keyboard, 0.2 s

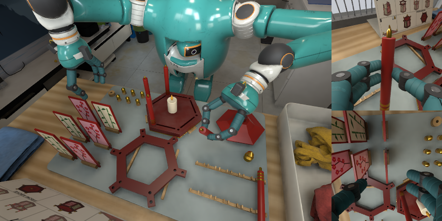R -248 320 401, 0 100 0, 33 0 95, 60, tips 0 -39 145, 12 38 147, -12 38 147. L 90 374 257, -67 59 -45, -60 -8 79, 11, tips 0 15 144, 12 -14 146, -12 -14 146. Base. Camera 1340, -5 74 67, 100 7 0

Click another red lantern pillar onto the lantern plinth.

L> a3 w1 k1 j1 x11
